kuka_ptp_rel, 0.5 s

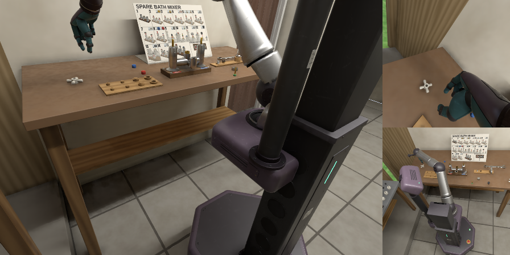R joints -21 41 39 58 -48 60 43, 583 415 975, -1 0 -100, 95 30 -1, 18, tips 15 21 124, 16 65 124, 6 43 73, -10 40 65, -21 39 59. Torso joints 511. Base. Camera -276 549 1151, 69 -50 -53, -56 -83 5

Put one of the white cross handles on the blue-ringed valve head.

PTP_REL {A1 -3.33, A2 9.32, A3 -0.16, A4 -6.29, A5 -3.33, A6 -3.89, A7 -1.68}
GRIP(18.9)
SET_thumb({thumb_x 0.0, thumb_y -0.1, thumb_z 0.3})
SET_index({index_x -0.9, index_y 3.1, index_z 0.8})
SET_middle({middle_x 0.1, middle_y -0.9, middle_z -0.3})
SET_ring({ring_x 0.0, ring_y 0.8, ring_z 0.0})
SET_little({little_x -0.5, little_y 0.0, little_z 0.0})
